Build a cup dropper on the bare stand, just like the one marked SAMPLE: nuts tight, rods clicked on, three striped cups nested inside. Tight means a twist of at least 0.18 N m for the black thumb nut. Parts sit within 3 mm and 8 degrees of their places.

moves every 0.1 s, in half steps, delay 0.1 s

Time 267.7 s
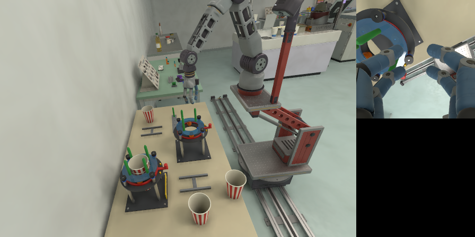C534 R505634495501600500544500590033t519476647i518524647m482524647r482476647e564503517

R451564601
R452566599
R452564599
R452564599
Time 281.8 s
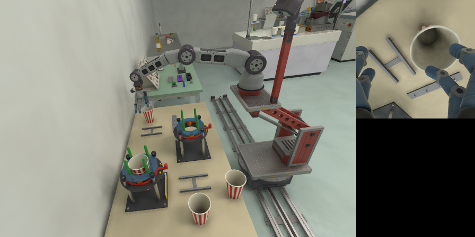C534 R416669545501600500543500590117t518423644i518555647m482521647r482425644e506577539

Rt500494498r500495498
R500504500t500496498m500499500r500496499
R499522497t500496498r500496499
R500544496t500496498r500497499
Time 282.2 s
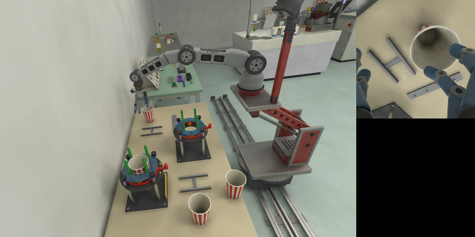C534 R416670545500600500544500590124t518416641i518555647m482520646r482418642e506578539

R500550496r500496499
R500540500502500501500t500498499r500496498
R498522499t500498499r500496498
Rt500498499
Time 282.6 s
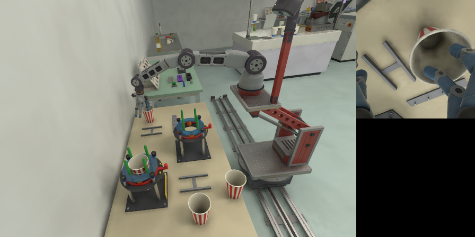C534 R416679545500600500543500590126t518412640i518555647m482520646r482414640e505583539

hold
hold
Ri500502501m500491499
Ri500503501
Ri500503501m500491499
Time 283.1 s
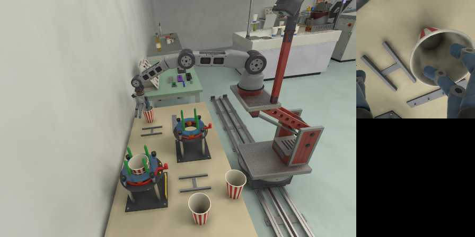C534 R416679545500600500543500590126t518411639i518557647m482516646r482413640e505583539

Ri500504500m500491498
Ri500504500m500493499
Ri500504500
Rm500493498
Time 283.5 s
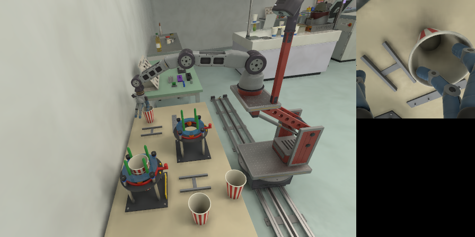C534 R416679545500600500543500590126t518411639i518560648m482508645r482413640e505583539

Ri500505500m500490497
Ri500507499m500489496
Ri500509498m500488495
Ri500513497m500488494
Ri500516496
R500498500
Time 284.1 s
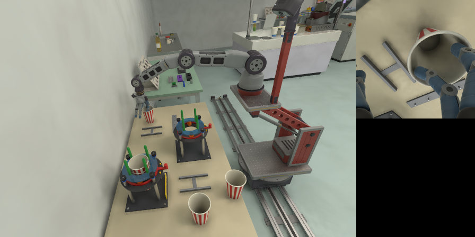C534 R416678545500600501543499590126t518411639i518558649m482505645r482413640e505583539

R500484500
R499464502
R499448502
R500444500
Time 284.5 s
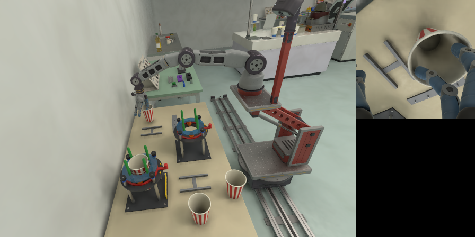C534 R416672545500600500543500590126t518411639i518559649m482505645r482413640e506579539

R501454498
R500468500
R502486501i500502500m500508503
R500494500i500501501
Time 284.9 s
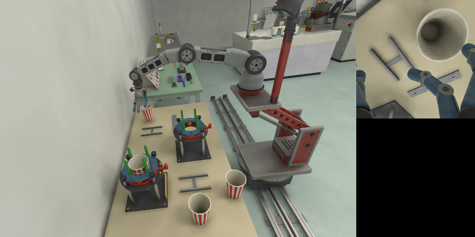C534 R416665545500600500543500590126t518411639i518574645m482496640r482413640e507575539

Ri500501501
Ri500502500
Ri500498501m500505503
Ri500497500m500510502
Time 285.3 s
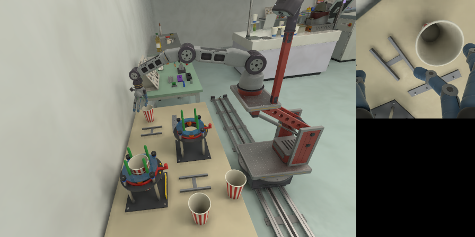C534 R416665545500600500543500590126t518411639i518575646m482505644r482413640e507575539

hold
Ri500497500m500509501
Rt500501500i500496500m500509501
Ri500495500
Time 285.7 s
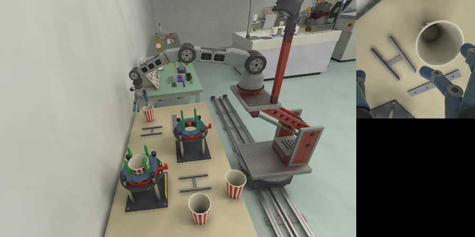C534 R416665545500600500543500590126t518411639i518570647m482516646r482413640e507575539

Ri500495500
Ri500494500
Ri500494500
Ri500494500
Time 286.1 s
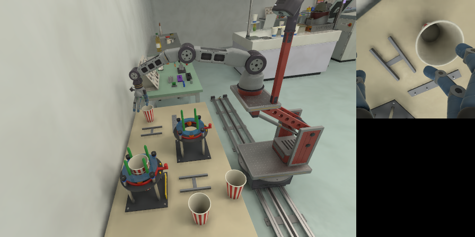C534 R416665545500600500543500590126t518412639i518562647m482520647r482413640e507575539

Ri500494500
Ri500495500
hold
hold
R499512506
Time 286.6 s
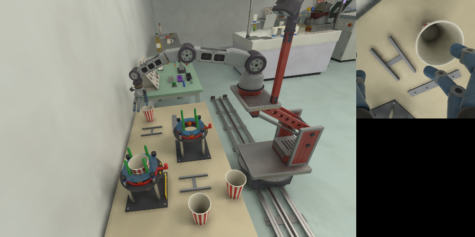C534 R416665545500600500543500590126t518412639i518556647m482520647r482413640e507575539

R499530513
R499546513t500500501
R500552509
R500552504t500499500
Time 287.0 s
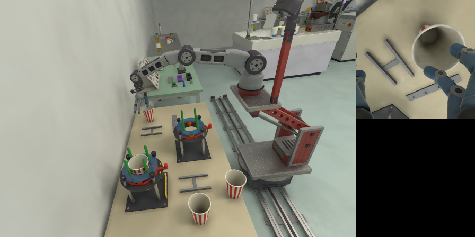C534 R416673547500600500544500590126t518412640i518556647m482520647r482413640e506580540

R501548503
R500530500
R500514500
hold
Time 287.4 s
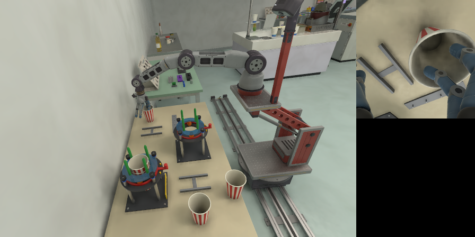C534 R416680547500600500543500590126t518411639i518556647m482520647r482413640e505585540

hold
Ri500504501m500492500
Ri500503501m500491499
Ri500503501m500490499
Ri500504501m500490498
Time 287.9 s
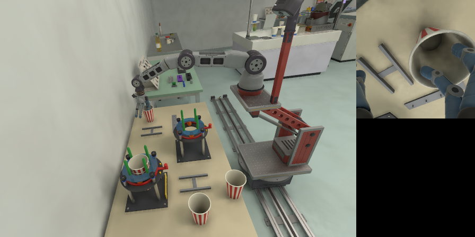C534 R416680547500600500543500590126t518411639i518559647m482512646r482413640e505585540

Ri500504500
Ri500505500m500491497
Ri500508498m500488495
Ri500511498m500487494
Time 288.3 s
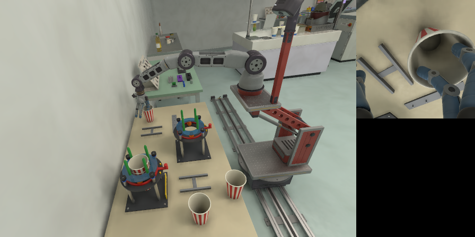C534 R416680547500600500544499590126t518411639i518559649m482508646r482413640e505585540

Ri500514496m500486493
Ri500516495
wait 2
R500492500
R500482500
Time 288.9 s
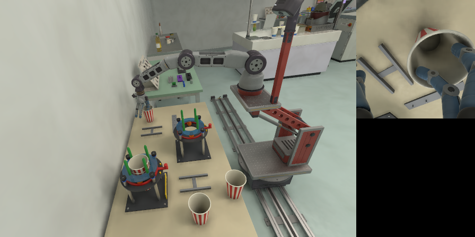C534 R416680547500600500543499590126t518411639i518559649m482507645r482413640e505585540

R505466498
R514458496
R523448492
R525450491
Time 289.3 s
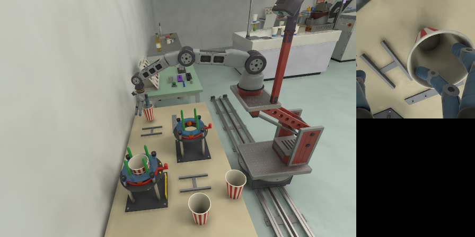C534 R418673547500600500544500590126t518411639i518559649m482507645r482413640e507574540

R524460493
R519478495
R511490497
hold
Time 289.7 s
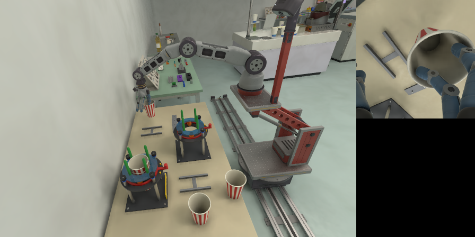C534 R423666545500600500543500590126t518411639i518559649m482507645r482413640e509565539

hold
B500501500
B500507500
B500520500
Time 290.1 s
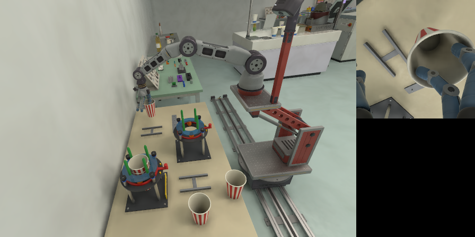C534 R423665545500600500544500590126t518411639i518559649m482507645r482413640e509565538

B500535500
B500548501
B500557501
B500562501
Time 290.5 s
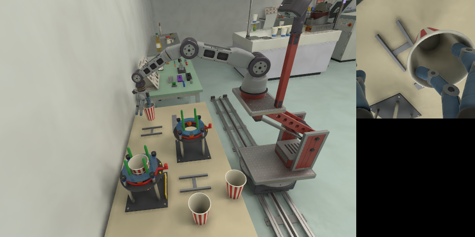C534 R424665526500600500543500590126t518411639i518559649m482507645r482413640e510565520

B500563500
B500560500
B500553500
B500543501
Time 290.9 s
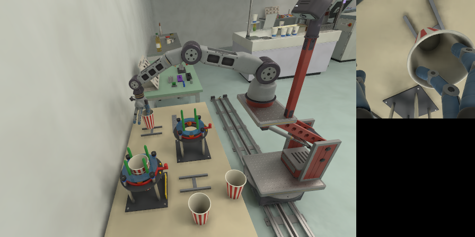C534 R426665501500600500543499590126t518411639i518559649m482507645r482413640e512565495

B500531500
B500516500
hold
hold
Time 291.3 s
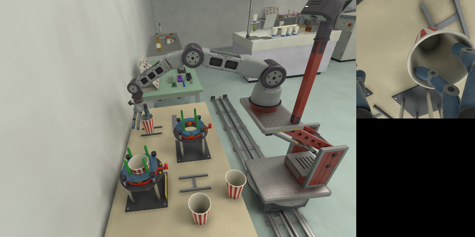C534 R426665492500600500543499590126t518411639i518559649m482507645r482413640e513565486

hold
hold
hold
R500478500
R504456493
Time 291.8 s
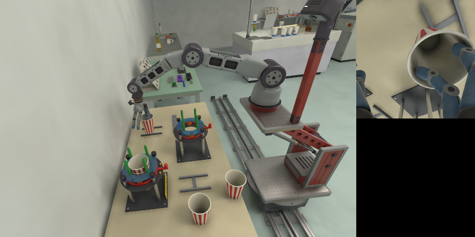C534 R426665493500600500543500590126t518411639i518559649m482507645r482413640e513564487

R518438467499498502500
R536438435500496500500
R548438414500494500500
R552450406
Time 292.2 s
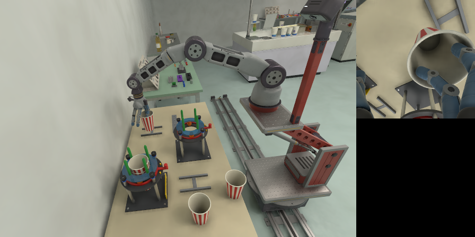C534 R431653484500600500542500591126t518411639i518559649m482507645r482413640e519550481

R553454404498494499500
R553454404498494499500
R553454404499494497500
R556454403501494498500
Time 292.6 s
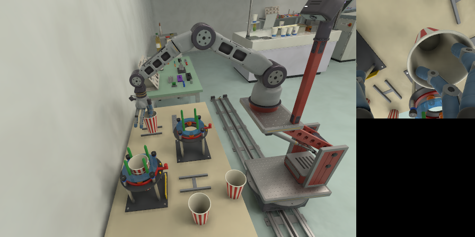C534 R442643464499600500538500593126t518411639i518559649m482507645r482413640e527536470

R553456404500494500500
R553454404500494500500
R553458404
R554460402498496499500
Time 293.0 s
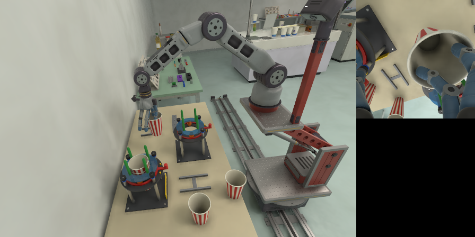C534 R453634443499600500534500594126t518411639i518559649m482507645r482413640e537527461

R555466400498494499500
R556474399499494497500
R557484397499494497500
R557490397500494500500
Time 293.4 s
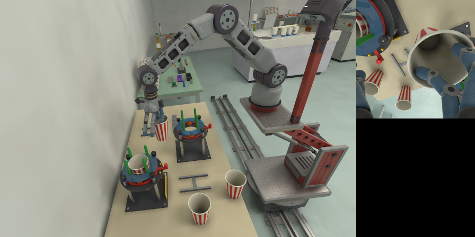C534 R464627422500600500530500595126t518411639i518559649m482507645r482413640e544523452

R557492397500494500500
R557492397498494499500
R557494397498494499500
R558498395500494500500
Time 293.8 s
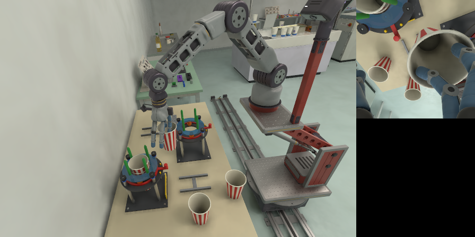C534 R476626401500600500526500597126t518411639i518559649m482507645r482413640e550522442

R556516399500494500500
R553536404498494499500
R551554412498494499500
R547564416498494499500
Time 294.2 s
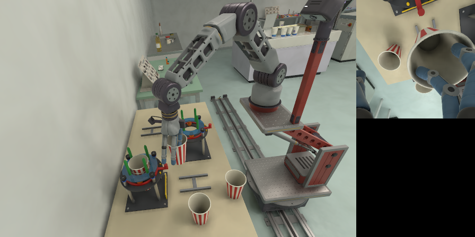C534 R487630380500600500522500598126t518411639i518559649m482507645r482413640e553526431

R539560430
R530550446500496500500
R520536463
R514524476
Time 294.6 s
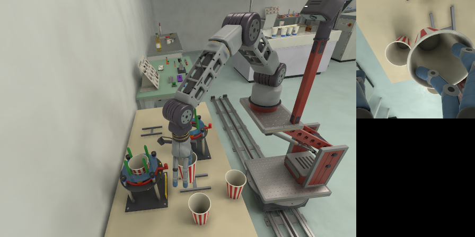C534 R494642366500600501519499598126t518411639i518559649m482507645r482413640e554532422

R507510488
hold
hold
hold
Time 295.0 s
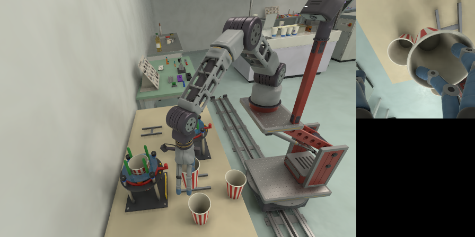C534 R495644364500600500519500598126t518411639i518559649m482507645r482413640e554533421

hold
hold
R499500502
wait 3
R513500468
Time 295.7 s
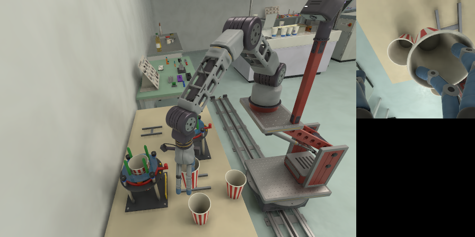C534 R495644364500600500519500598126t518411639i518559649m482507645r482413640e554533421

R529502436
R539508414
R535514416
R527536435499506502500
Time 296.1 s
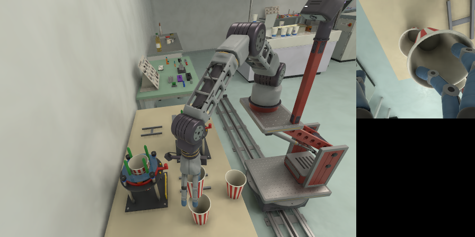C534 R502645349500600501519499598126t518411639i518559649m482507645r482413640e556539413

R519558458501510503500
R512578470
R508586477
R499586502
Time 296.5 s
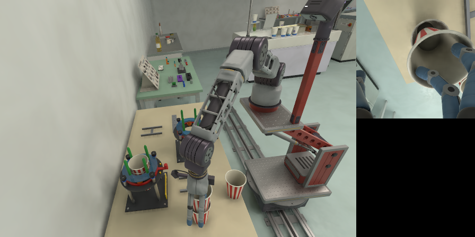C534 R504660342499600501523499597126t518411639i518559649m482507645r482413640e556550406

R491570520
R495522509
R506480485
R503490495
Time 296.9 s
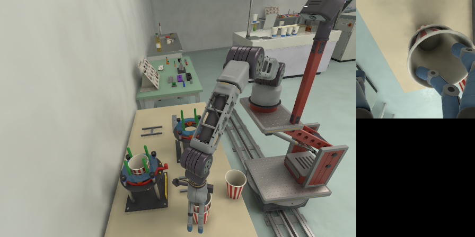C534 R504666342499600501523499597126t518411639i518559649m482507645r482413640e555553405

R495524518
R498510508
R507476483
R502490492
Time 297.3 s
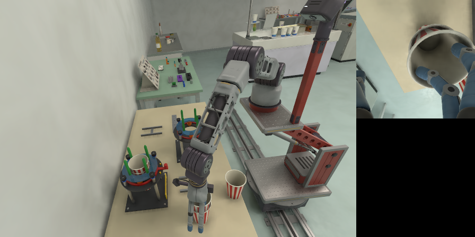C534 R504666343499600501523499597126t518411639i518559649m482507645r482413640e555553405

R493524517
R496516507
R507486483
R505494487
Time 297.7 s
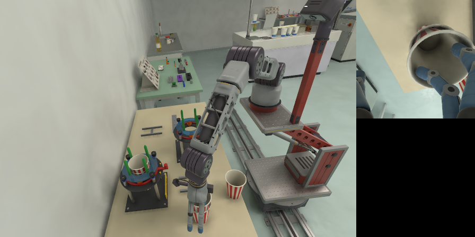C534 R504667342499600501523499597126t518411639i518559649m482507645r482413640e554553404

R497524505
R496532511
R500524504
hold
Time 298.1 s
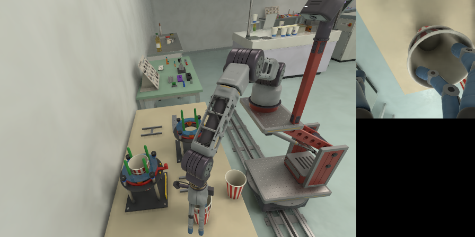C534 R504672343499600501523499597126t518411639i518559649m482507645r482413640e553556404

hold
hold
hold
Ri500501498m500507500
Ri500505496m500506499
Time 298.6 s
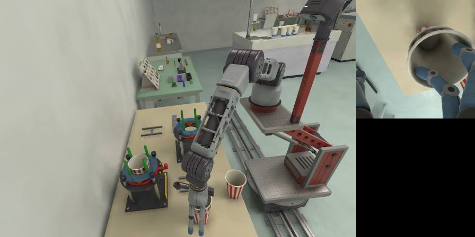C534 R504672343499600501523499597126t518411639i518559649m482507645r482413640e553556404

Rm500506499
Ri500502497m500506499
Ri500494500m500508500
Rm500505501
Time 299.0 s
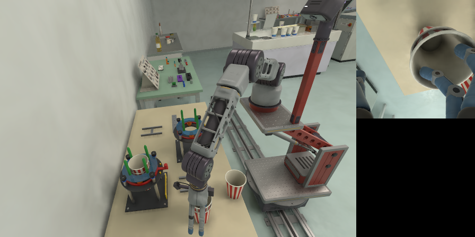C534 R504672343499600501523499597126t518411639i518562645m482515644r482413640e553556404

Ri500495502m500503502
hold
Rt500501500
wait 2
R499476502498500499500
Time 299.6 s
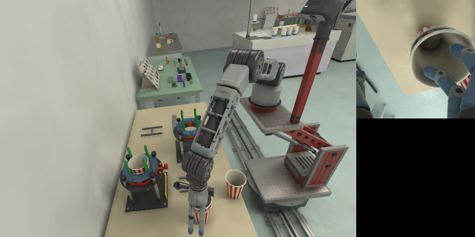C534 R504672343499600501523499597126t518412639i518556647m482520646r482413640e553556404

R506454506
R541448525498500499500
R582464546
R607482562
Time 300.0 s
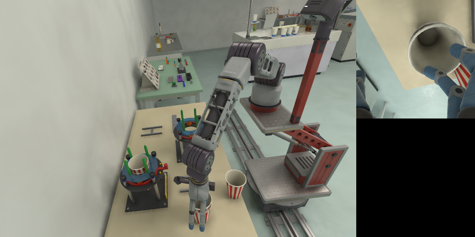C534 R509664347499600500523500597126t518412639i518556647m482519646r482413640e559543408

R613502568
R615514569
R613516565
R595516555501500498500
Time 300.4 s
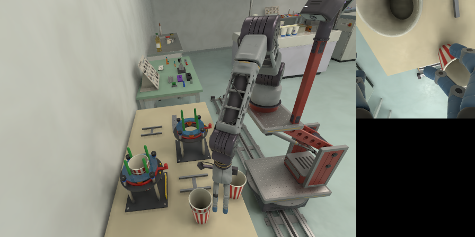C534 R533665360499600500523501597126t518412639i518556647m482519646r482413640e570529412

R573514545
R548518529
R528520516
hold
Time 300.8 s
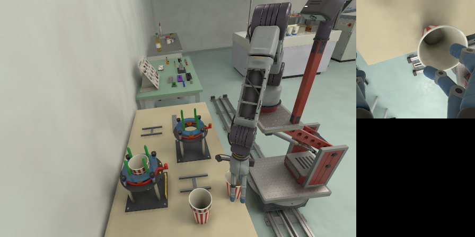C534 R547668368499600500523501597126t518412639i518556647m482519646r482413640e574526413

R503504502
hold
hold
R494506506
R490514510
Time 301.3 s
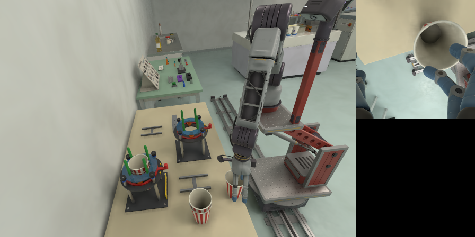C534 R548669369500600500523500597126t518412639i518556647m482519646r482413640e574527413

R492528510
R498536503
R500540500
R498538499
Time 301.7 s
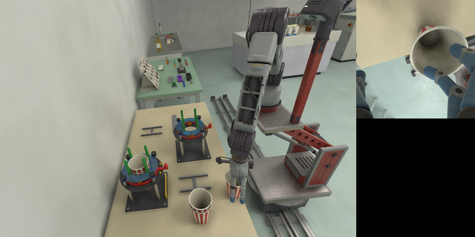C534 R547675370500600500523500597126t518412639i518556647m482519646r482413640e571531410

R500524500
hold
hold
hold
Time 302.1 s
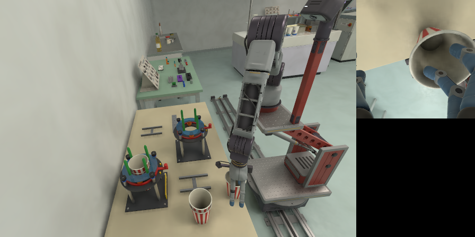C534 R547679370500600500523500597126t518412639i518556647m482519646r482413640e570533409

Ri500506500m500493501
Ri500503501m500491500
Ri500503501m500491499
Ri500503501m500489497
Ri500504501m500492498
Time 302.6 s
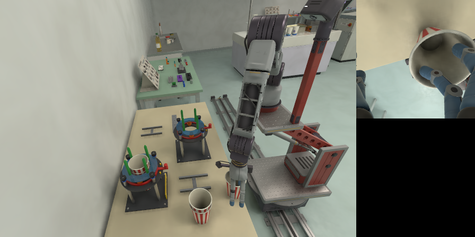C534 R547679370500600500523500597126t518412639i518560647m482511646r482413640e570533409

Ri500504500m500493498
Ri500506499m500490497
Ri500509498m500488495
Rt500499500i500512497m500487494
